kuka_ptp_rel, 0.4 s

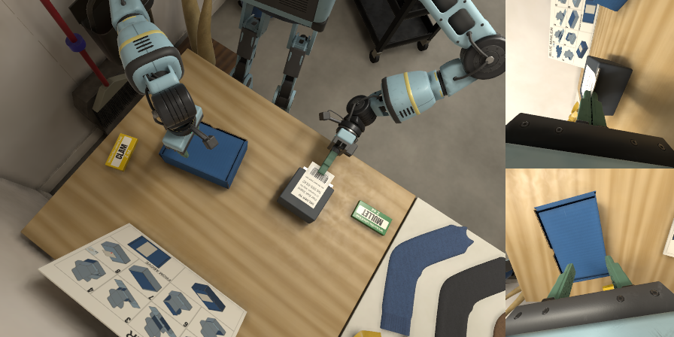R joints 99 5 -85 58 82 -89 -38, 576 -29 967, 0 1 -100, 100 1 0, 56. L joints 73 70 -111 114 -56 -51 41, 474 329 882, 96 -19 -22, -21 4 -98, 0. Torso joints 481. Base. Camera 803 209 1766, -27 -7 -96, -39 92 4

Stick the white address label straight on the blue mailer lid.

R: PTP_REL {A1 -0.03, A2 0.16, A3 0.00, A4 0.34, A5 -0.01, A6 0.00, A7 0.18}
L: PTP_REL {A1 1.96, A2 1.99, A3 0.67, A4 3.05, A5 4.05, A6 1.85, A7 -3.98}
L: GRIP(0.2)
